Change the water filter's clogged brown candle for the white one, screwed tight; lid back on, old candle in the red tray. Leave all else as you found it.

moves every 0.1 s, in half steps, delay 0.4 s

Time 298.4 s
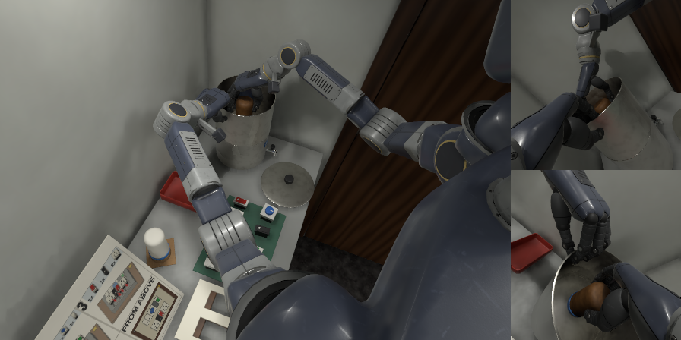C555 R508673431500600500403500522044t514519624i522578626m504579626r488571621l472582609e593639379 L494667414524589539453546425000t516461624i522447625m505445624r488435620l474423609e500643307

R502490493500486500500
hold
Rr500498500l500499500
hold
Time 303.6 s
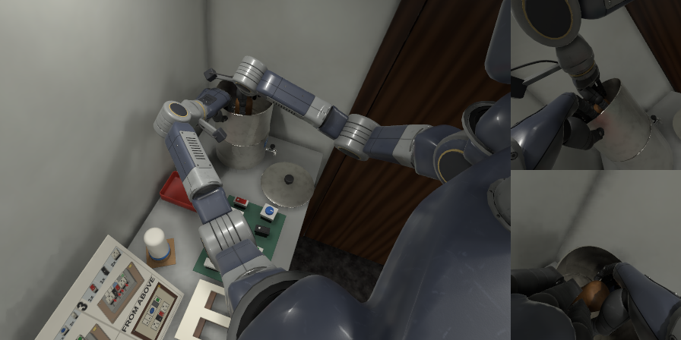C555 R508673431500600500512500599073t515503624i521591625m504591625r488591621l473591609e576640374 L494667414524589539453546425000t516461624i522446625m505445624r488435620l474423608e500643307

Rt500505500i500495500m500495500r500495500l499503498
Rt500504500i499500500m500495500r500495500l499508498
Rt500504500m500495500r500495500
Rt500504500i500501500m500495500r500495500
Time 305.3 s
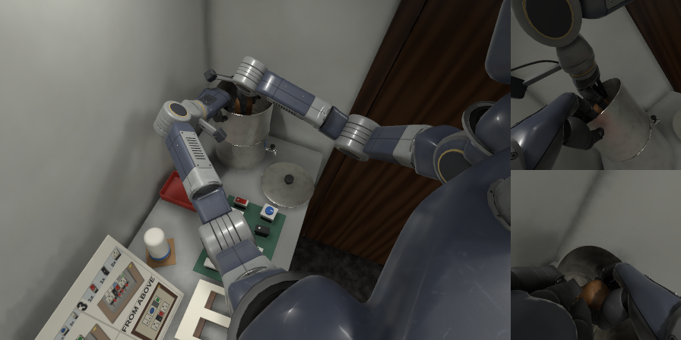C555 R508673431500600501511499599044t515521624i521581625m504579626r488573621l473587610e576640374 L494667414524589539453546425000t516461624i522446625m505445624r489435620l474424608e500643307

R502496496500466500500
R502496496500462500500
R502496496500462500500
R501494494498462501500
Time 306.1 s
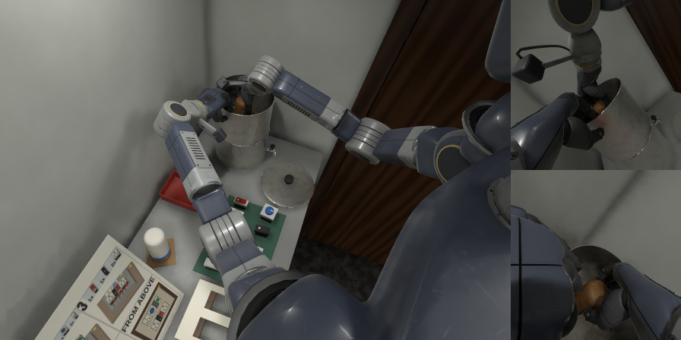C555 R508673431500600501474499597044t516521624i521582625m503579626r488573621l473586610e584643374 L494667414524589539453546425000t516461624i522446625m505445624r489435620l474424608e500643307

R501494494498460501500
R501494494498462501500
R502494493500462500500 Lt505476490m501509495
R502494493499462498500
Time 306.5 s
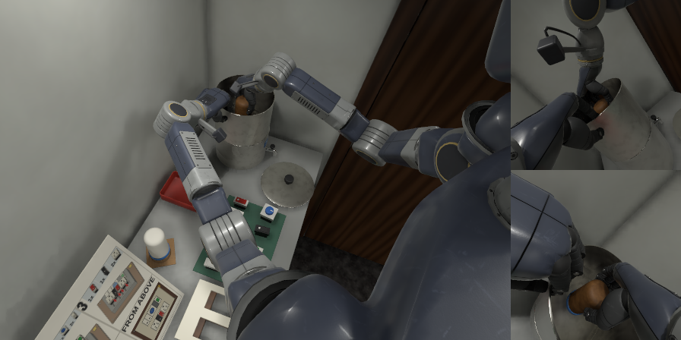C555 R509673431501600501448500585044t516521624i521582625m503579626r488573621l473586610e589644374 L494667414524589539453546425000t516461624i522447625m505445624r489435620l474424608e500643307

R502494493497462500500
R502494493498460501500
R503492495500460500500
R502492493499462498500
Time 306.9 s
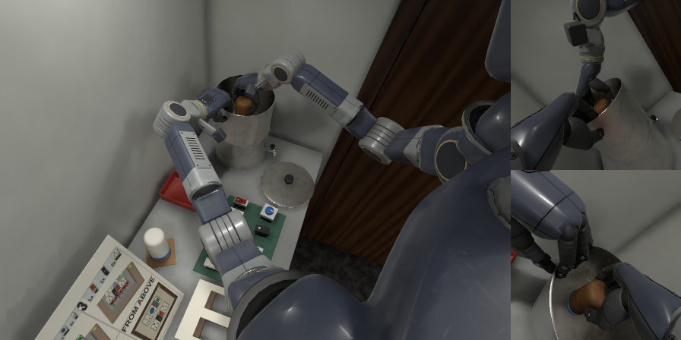C555 R509673431500600501426500567044t514522624i522582625m504579626r488573621l473585610e593643375 L494667414524589539453546425000t515461624i522447625m503445624r489435620l474423608e500643307

R502494493499462498500
R502494493497460500500t505535487i499475495m501483495l500499500
R502494493497460500500
R502492493499462498500 Lm501510495l498503501
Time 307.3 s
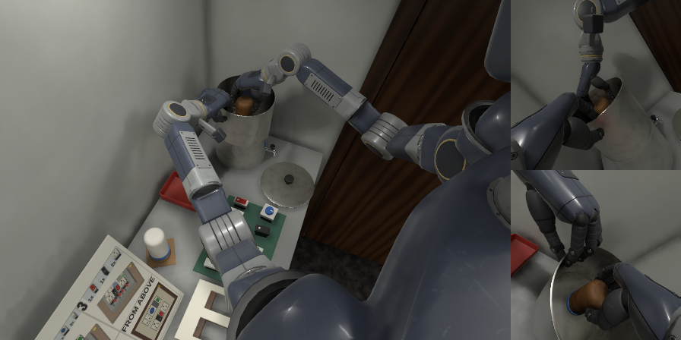C555 R509672431500600501410499543044t513522624i522582625m503580626r488573621l473585610e595641377 L494667414524589539453546425000t515461624i522447625m503445624r489435620l475423608e500643307

R502492493499462498500
R502492493499468498500
R502492493499478498500t507535487l500499500 Li499508496m501510494l499502500
R502492493499488498500
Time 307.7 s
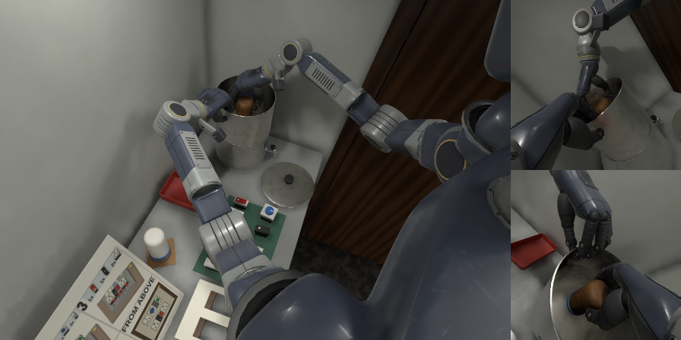C555 R509672431500600501401500515044t513522624i522582625m503580626r488573621l473584610e594638380 L494667414524589539453546425000t515461624i522447625m503445624r489435620l475423608e500643307

hold
hold
hold
Rt502519496i499487499m501492499
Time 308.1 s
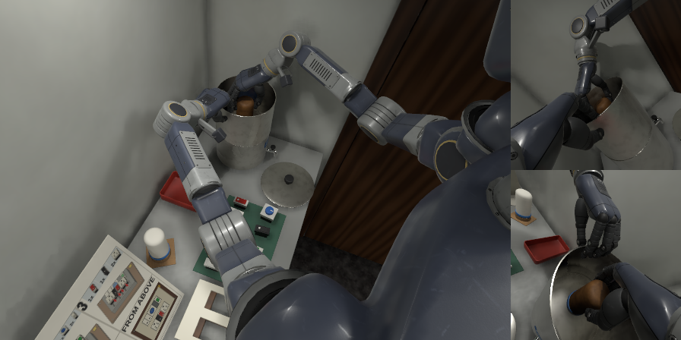C555 R510672431500600501400500495044t514522624i522582625m503580626r488573621l473583610e591634383 L494667414524589539453546425000t515461624i521447625m503445624r489435621l474422609e500643307

Rt499500500i500499500m500499500
Rt500499500i500501500m500501500r500502500l500502500
Rt501498500i500502500m500502500r500503500
Rt501497500i500503500m500503500r500505500l500504500 Li499508497m502511494r499504499l497503500
Rt501489500i500507500m501506499r500510500l500507499
Rt500483500i500513500m501513499r500515500l500511497
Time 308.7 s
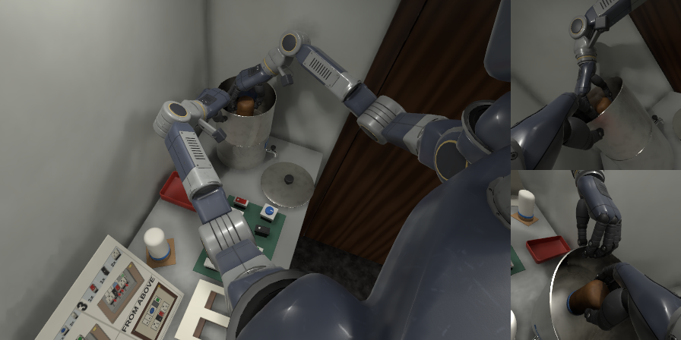C555 R510672431500600500400500494047t513520624i521583626m503581626r488573621l473583610e591633383 L494667414525589539453546425000t515461624i521447624m503444624r489434621l474422608e500643307

Rt500487500i500508500m501512499 Lt505477490m500513493l499504500
Ri500501500m500504500l500502499
Ri500495500m500496500l500498501
hold
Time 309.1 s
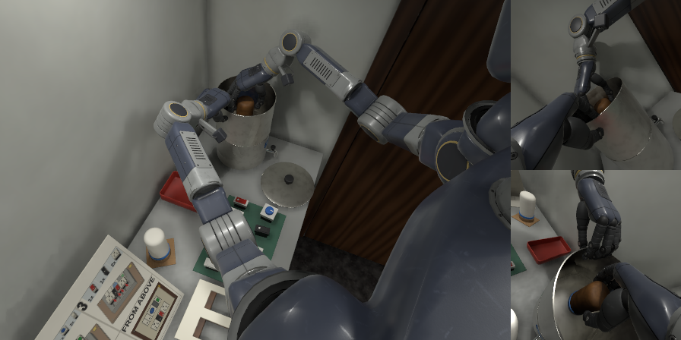C555 R510671431501600500400501494056t515516624i521587626m503585626r488579622l472588609e591633383 L494667414524589539453546425000t515460624i521446625m505444625r488434621l473422608e500642307

hold
hold
R498498497500508500500e507498502
R498498497500518500500
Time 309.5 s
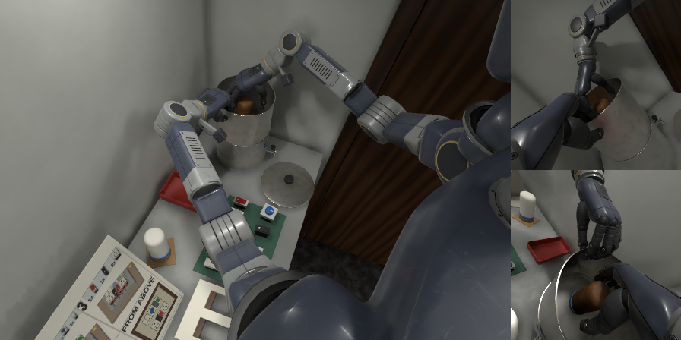C555 R510672431501600500400501494075t514503624i521592626m504592625r488591621l473592608e590633383 L494667414524589539453546425000t515460624i521446625m504444624r488435621l473422608e500642307

R498498497500526500500
R498500497501534502500
R498500497501538502500
R498498497500538500500
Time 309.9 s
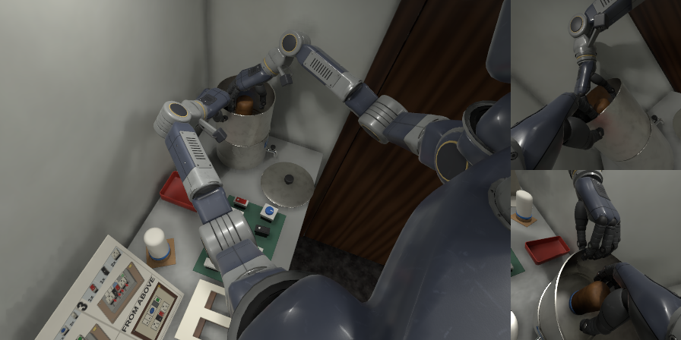C555 R510671431501600500400501498074t514502624i521591626m504591625r488591621l473592608e591633384 L494667414524589539453546425000t515460624i521446625m504444624r488435621l473422608e500643307

R496498495500538500500
R496500495500538500500
R496500498502538499500
R496498498502538499500
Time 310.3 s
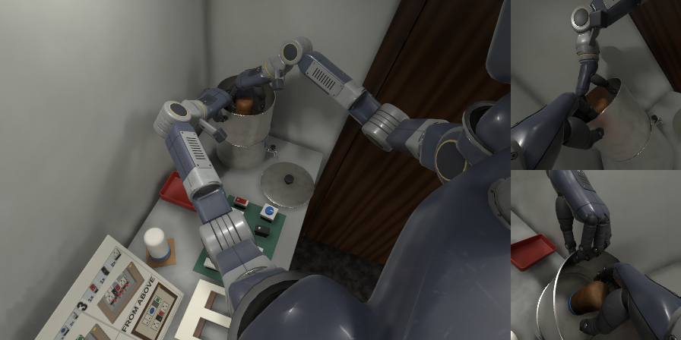C555 R509672431500600500403500524074t514502624i521591626m504591625r488591621l473592608e594637381 L494667414524589539453546425000t515460624i521446625m504444624r488435621l473422608e500643307

R496498498500538500500
R498500497500538500500
R499500498500538500500
R499498498500538500500
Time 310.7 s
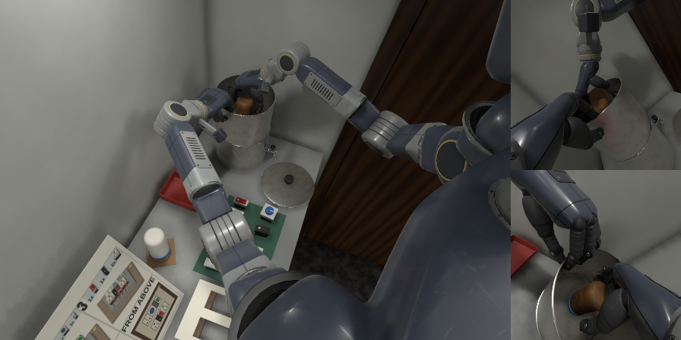C555 R509672431500600500414500551074t514502624i521591626m504591625r488591621l473592608e595640378 L494667414524589539453546425000t515460624i521446625m504444624r488435621l473422608e500643307

R499498498502538499500e486498501 Lt504478490i499510496r500505498l499504501
R498500497502538499500
R499500498500538500500
R499500498500538500500
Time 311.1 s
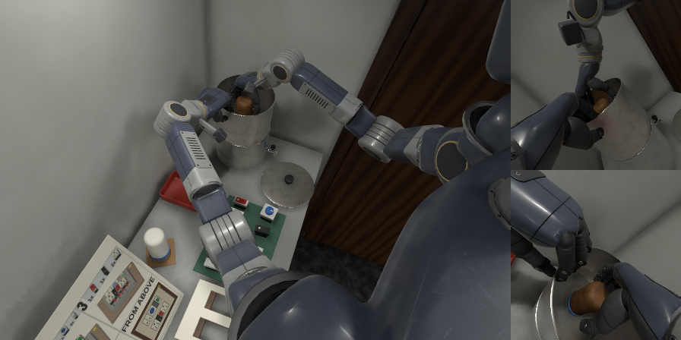C555 R508672431500600500432500573074t514502624i521591626m504591625r488591621l473592608e593643376 L494667414524589539453546425000t515460624i521446625m504444624r488435621l473423608e500643307

R499500498500538500500
R496500498500538500500
R497500500502538499500
R499498498502536499500
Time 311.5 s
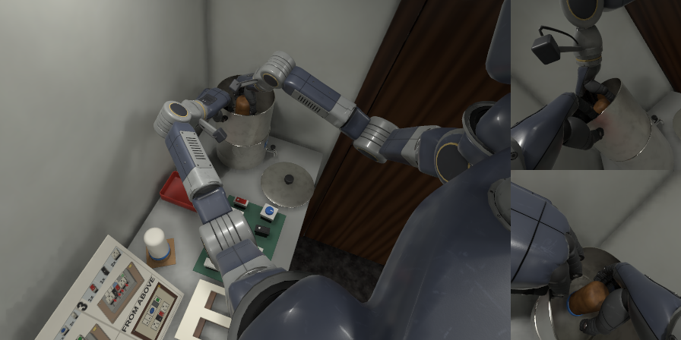C555 R508672431500600500456500590074t514502624i521591626m504591625r488591621l473592608e589643376 L494667414524589539453546425000t515461624i521446625m504445624r487435620l473423609e500643307

R499498498500536500500
R499500498500536500500
R499500498500530500500
R500498497502522499500
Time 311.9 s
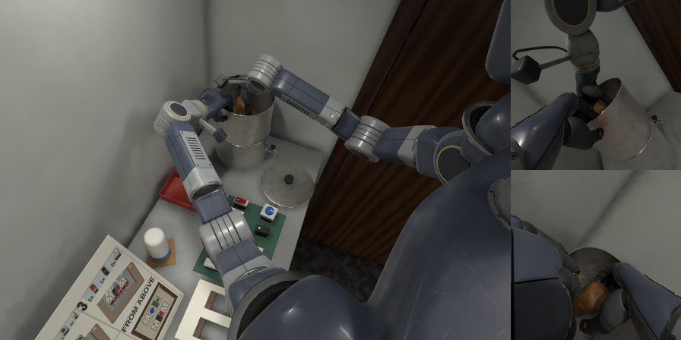C555 R508672432500600500480500598074t514502624i521591626m504591625r488591621l473592608e584642375 L494667414524589539453546425000t515461624i521446625m504445624r487435620l473423609e500643307

R500498497500512497500e489486506
hold
R500500497500500500500
hold
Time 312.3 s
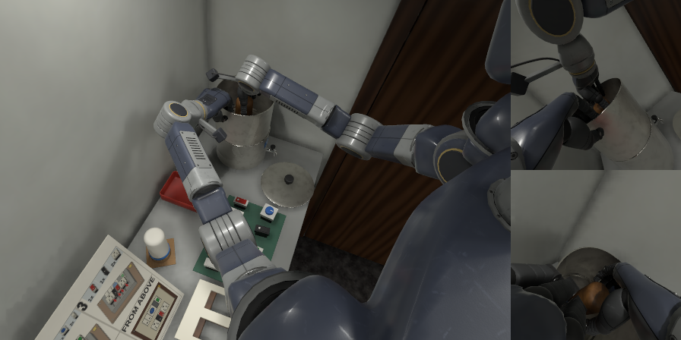C555 R508673432500600500508500600074t514502624i521591626m504591625r488591621l473592608e577640375 L494667414524589539453546425000t515461624i521446625m504445624r487435620l473423609e500643307

Rt501504500i500497500m500496500r500496500l500496501
R499498498t501505500i500496500m500495500r500495500l500495501
Rm500495500r500495500l500494501
Rt500505500i500496500m500495500r500495500l500495500
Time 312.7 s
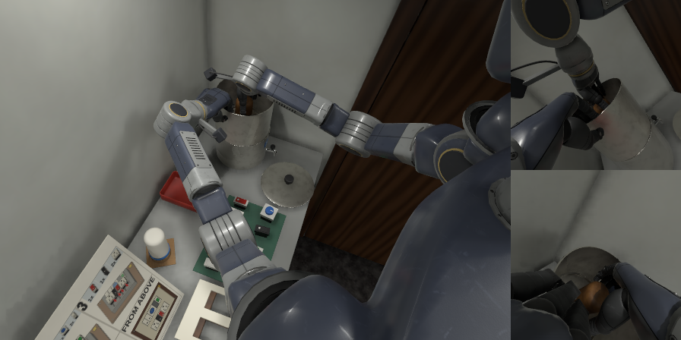C555 R508673432500600500512500599074t514502624i521591626m504591625r488591621l473592608e576639376 L494667414524589539453546425000t515461624i521446625m504445624r487435620l473423609e500642307

Rt500505500i500496500m500495500r500495500l500495500
Ri500496500m500495500r499495500l500496500
Rt500504500i500496500m500495500r499495500l500496500
Rt500504500i500495500m500495500r500495500l500496500
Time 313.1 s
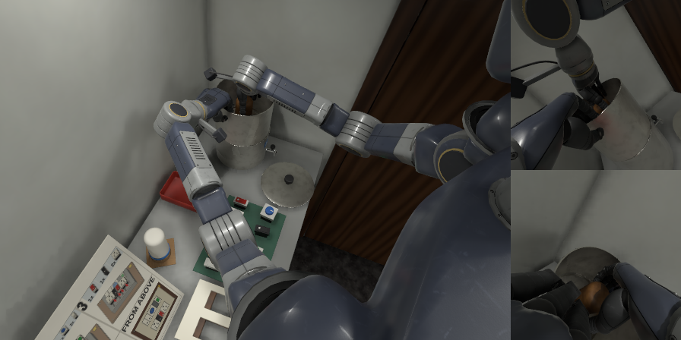C555 R508673432500600500511500599065t515507624i521587626m504586625r488585621l473586609e576639376 L494667414524589539453546425000t515461624i521446625m504445624r487435620l473423609e500642307

Rt500504500i500495500m500495500r500495500l500496500
Rt500504500i500495500m500495500r500495500l500496500
Rt500504500i500499500m500500499r500495500l500496500
Rt500507499i500496499m500498499r500497500
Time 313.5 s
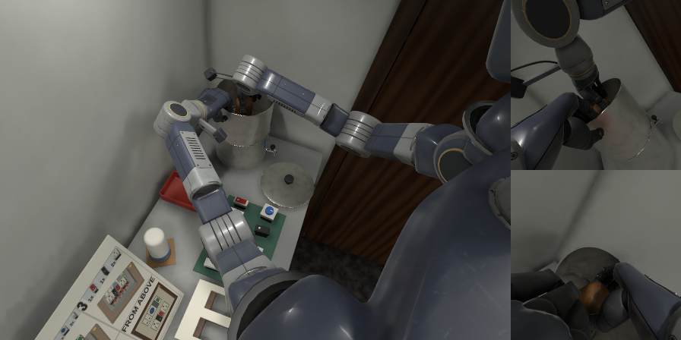C555 R508673432500600500511500599053t515512624i521582626m504579626r487579621l473580609e576639376 L494667414524589539453546425000t515461624i521446625m504445624r487435620l473423609e500642307

Rt501522496i499488498m500493498
Rt503535490i499480496m500488497
Rt504538488i499478495m501488497
Rt504538488i499476495m501486497r500498500l500498500
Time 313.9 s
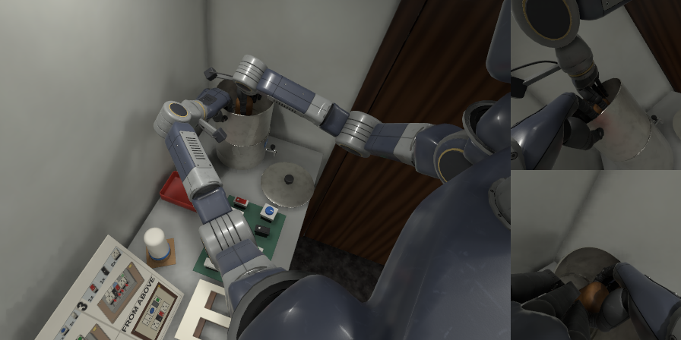C555 R508673432500600500511500599049t515515625i521579626m504578625r487573622l473575609e576639376 L494667414524589539453546425000t515461624i521446625m504445624r487435620l473423609e500642307

hold
Rt504538487
hold
R500498497500498500500
R500498497500492500500
R499498498500484500500
R500496497500474500500
R501496494500466500500
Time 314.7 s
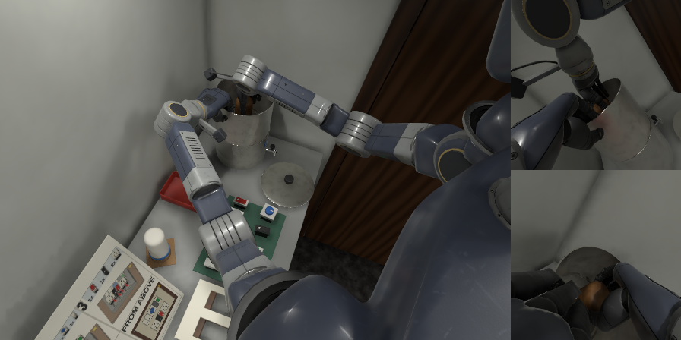C555 R508673432500600500511500599044t515518624i521578626m504577626r487570621l472572609e576639376 L494667414524589539453546425000t515461624i521446625m504445624r487435620l473423609e500642307

R501496494500462500500
R501496494500460500500
R501496494500460500500
R501496494498462501500t502537488i500475494m501485496
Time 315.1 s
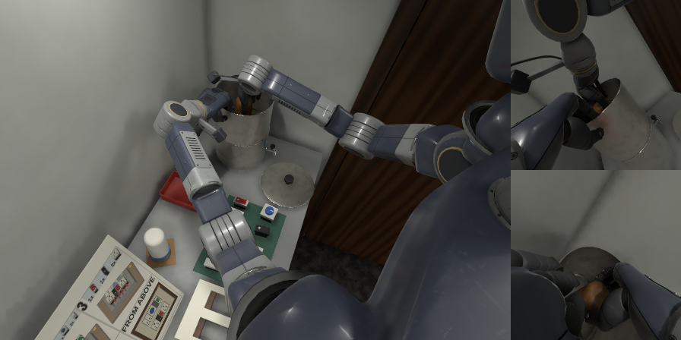C555 R508673432500600500496500600044t516519624i521579626m504577626r487570621l472572609e579640376 L494667414524589539453546425000t515461624i521446625m504445624r487436620l473423609e500642307

R501494494498462501500 Lt503477490i499508497r500503499l499502500
R501494494500462500500
R499494493500462500500e520494510
R501494492497462500500
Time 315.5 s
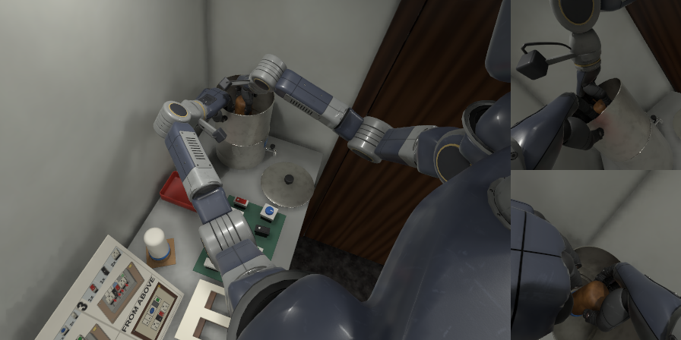C555 R508673432500600501467499594044t516519624i521579626m503577626r487570621l472572609e586642375 L494667414524589539453546425000t515461624i521446625m504445624r487436620l473423609e500643307

R502492493497460500500
R501492494500460500500
R501494494500462500500
R501494494498462501500
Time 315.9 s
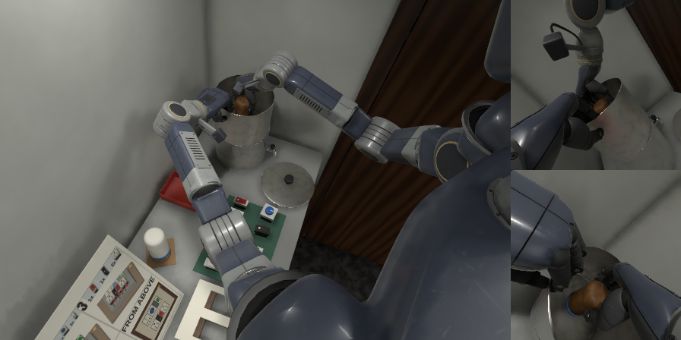C555 R508672432500600501442500581044t515519624i522579626m504577626r487570621l472572609e591643375 L494667414524589539453546425000t515461624i521447625m504445624r487435620l473423609e500643307

R501492494498462501500
R501492494499460498500
R502492493499460498500
R502492493500462500500
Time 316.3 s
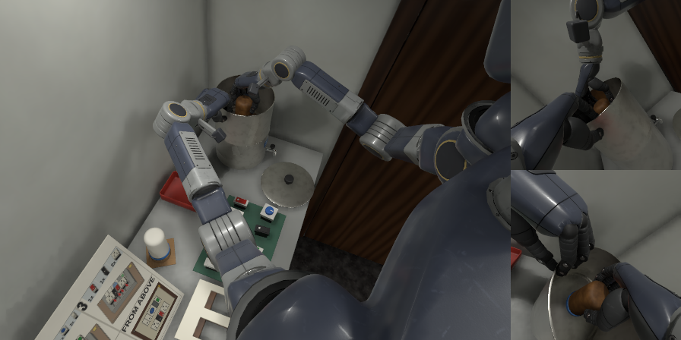C555 R508672431500600501421500561044t515519624i522579626m504578626r487570621l472572609e594642377 L494667414524589539453546425000t515461624i521447625m504445624r487435620l473423609e500643307

R502492493498462501500
R501492492497460500500
R501492492499460498500
R501492492499462498500
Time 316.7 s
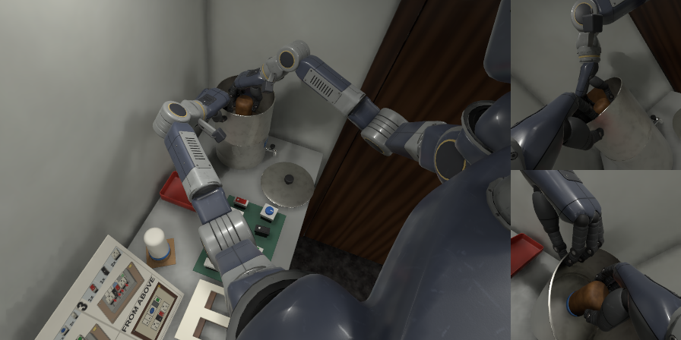C555 R508672431500600501407500536044t514520624i522579626m504578626r487570621l472572609e594639379 L494667414524589539453546425000t515461624i521447625m504445624r487435620l474423609e500643307

R503492490498470501500
R503492490498478501500t507536488i498474494m501483495e490480513
R503494490499488498500
hold
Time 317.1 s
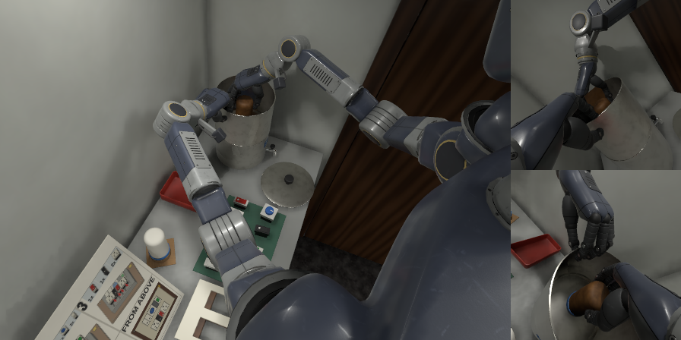C555 R509672431500600501400500508044t513520624i522579626m504578626r487570621l472572609e592636382 L494667414524589539453546425000t515461624i521447625m504445624r487435620l474423609e500643307

hold
Rt505528492i500480496m501487496
Rt502510498i500493499m500496499
Rt500499500i500501500m500501500r500501500l500501500
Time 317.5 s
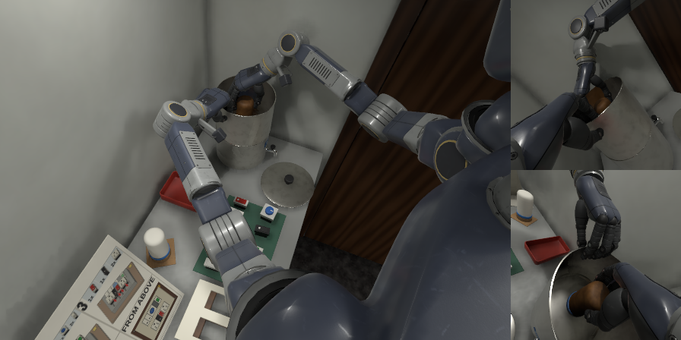C555 R509672431500600501400500494044t513519624i521579626m503578626r487570621l472572609e591632384 L494667414524589539453546425000t515461624i521447625m504445624r487435620l474422609e500643307

Rt500498500i500502500m500502500r500503500l500503500
R499494493t500497500i500503500m500503500r500504500l500504500
Rt501496500i500503500m501503500r500505500l500505500
Rt501487500i500511500m501510499r500514500l500515500
Rt501486500i500511500m501512499r500515500l501514499
Rt501490500i500506499m500507499r500513500
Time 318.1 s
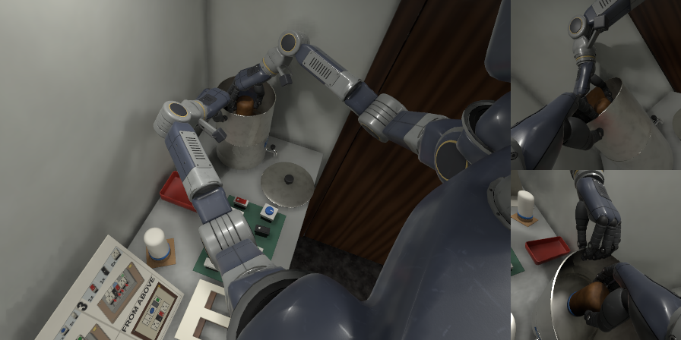C555 R509672431500600500400500494050t513517624i521582626m503581626r487572621l472574609e591632384 L494667414524589539453546425000t515461624i521447625m504445624r487435620l474422609e500643307

Ri500499500m500501500l500504499
Rt501500500i500498500m500498500
hold
hold
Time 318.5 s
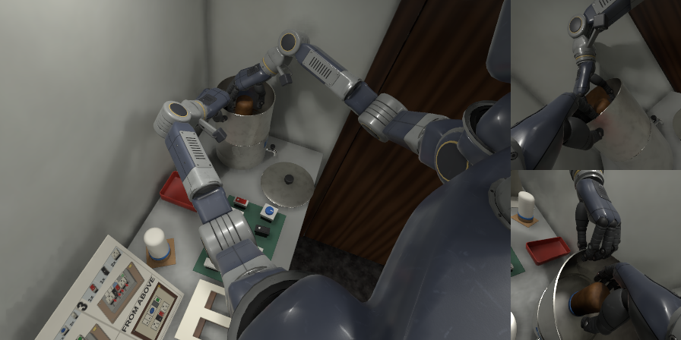C555 R509671431500600500400500494074t514504624i521593626m504592625r487587622l473589609e591632384 L494667414524589539453546425000t515461624i521446625m504445624r487435620l473423609e500642307

hold
R500498497500508500500 Lt505477490l498503500
R499498496500516500500
R498498497500526500500
R496498498500534500500
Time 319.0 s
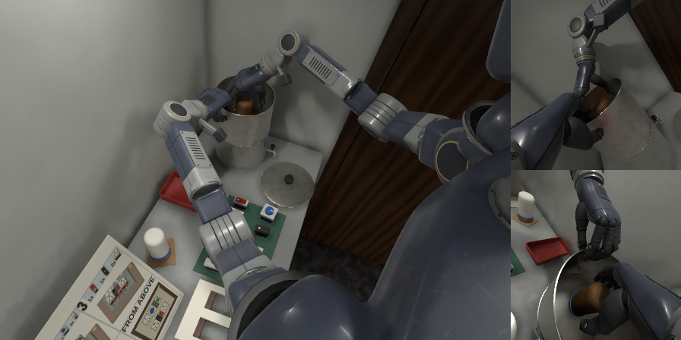C555 R509671431500600500400500494074t515503624i521591626m504591625r487591622l473591608e591632384 L494667414524589539453546425000t515461624i521446625m504445624r487435620l473423609e500642307

R499500498500538500500
R500500497502538499500
R498498497503538500500
R498498497501538502500
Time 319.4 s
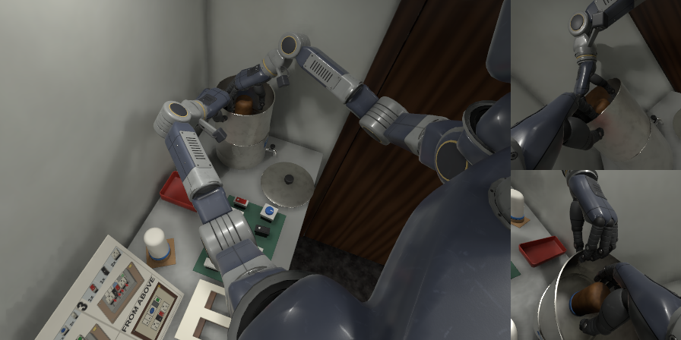C555 R509671431500600500400500506074t515503624i521591626m504591625r487591622l473591608e592634383 L494667414524589539453546425000t515461624i521446625m504445624r487435620l473423609e500642307

R498500497500538500500
R499498498500538500500
R498498497500538500500e495504497
R498500497500538500500
